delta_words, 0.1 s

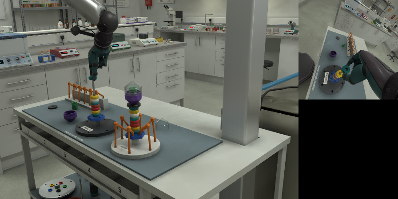R -224 257 1188, -14 99 -5, -33 0 94, 16, tips 15 25 124, 15 67 125, 6 43 67, -10 42 60, -21 40 55. Base. Camera 486, -1 29 96, 100 3 0

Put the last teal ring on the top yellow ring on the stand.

R down 44 away 1 tipaway 0 close 15t501505499i500495499m500500500r500500500l500500500 B500500500
